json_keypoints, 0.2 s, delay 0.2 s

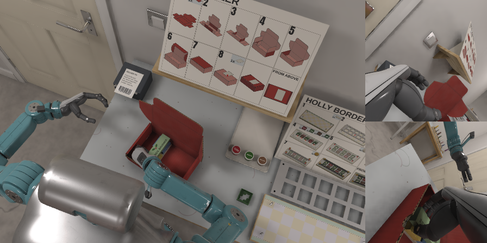R 342 51 916, 40 -8 -91, 20 98 0, 30, tips 16 21 124, 22 66 125, 4 67 125. L 382 264 1041, -6 -100 -1, -100 6 0, 60, tips 15 -10 124, 21 -84 125, 4 -84 125. Base. Camera 9 -245 2281, 35 17 -92, 44 -90 0
{"right": {"points": [294.0, 60.6, 1026.1, 336.8, 25.8, 916.6, 347.0, 75.2, 916.4], "thumb": [15.7, 21.0, 124.2], "index": [21.9, 65.6, 125.4], "middle": [3.9, 67.3, 124.9]}, "left": {"points": [389.6, 383.4, 1041.3, 342.2, 266.1, 1040.5, 421.9, 261.1, 1040.8], "thumb": [14.9, -9.6, 124.3], "index": [20.9, -84.2, 125.3], "middle": [3.8, -84.5, 125.4]}, "base": [0.0, 0.0, 0.000]}

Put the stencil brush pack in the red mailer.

{"right": {"points": [294.8, 60.0, 1023.9, 336.5, 22.0, 914.3, 348.0, 77.4, 914.0], "thumb": [15.6, 17.7, 124.3], "index": [22.6, 68.2, 125.5], "middle": [3.7, 71.2, 125.0]}, "left": {"points": [389.8, 383.4, 1041.3, 342.1, 266.2, 1040.6, 422.4, 261.1, 1040.8], "thumb": [15.0, -9.3, 124.2], "index": [20.8, -84.9, 125.4], "middle": [3.8, -84.9, 125.3]}, "base": [0.2, 0.0, 0.000]}
